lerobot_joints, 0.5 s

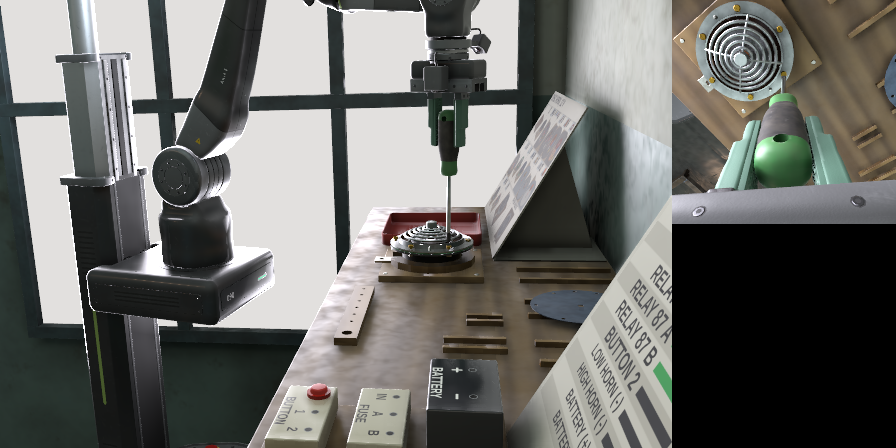R joints 3 33 61 0 86 -76, 605 -98 230, 0 0 -100, 95 -31 0, 31. Torso joints 424. Base. Camera 893 -1253 378, -38 90 -23, 93 38 -4
{"j1.pos": 3.4, "j2.pos": 33.2, "j3.pos": 61.1, "j4.pos": -0.2, "j5.pos": 85.8, "j6.pos": -75.6, "grip.pos": 29, "t1.pos": 423.8, "forward.pos": 0.0, "left.pos": 0.0, "turn_left.pos": 0.0}

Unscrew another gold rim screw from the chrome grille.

{"j1.pos": 3.2, "j2.pos": 32.8, "j3.pos": 61.8, "j4.pos": 0.0, "j5.pos": 85.6, "j6.pos": -12.8, "grip.pos": 19, "t1.pos": 423.8, "forward.pos": 0.1, "left.pos": -0.1, "turn_left.pos": 0.0}
